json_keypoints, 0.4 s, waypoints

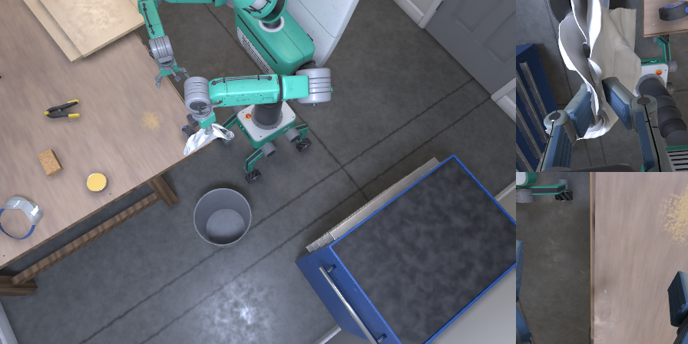R 464 -123 973, -1 1 -100, 98 -17 -1, 114. L 502 259 1201, 0 1 -100, 9 -100 -1, 5. Base. Camera 676 744 2225, -22 -24 -95, -83 56 5
{"right": {"points": [464.5, -124.1, 1092.5, 398.1, -111.7, 972.9, 529.7, -135.0, 972.1]}, "left": {"points": [502.6, 258.2, 1321.2, 503.4, 247.1, 1201.1, 501.1, 271.5, 1201.3]}, "base": [0.0, 0.0, 0.000]}

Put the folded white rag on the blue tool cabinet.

{"right": {"points": [464.0, -115.4, 1093.6, 397.6, -104.3, 973.8, 529.3, -127.5, 973.3]}, "left": {"points": [502.5, 269.4, 1319.6, 503.5, 258.8, 1199.6, 501.5, 278.7, 1199.5]}, "base": [3.5, 78.5, 0.181]}
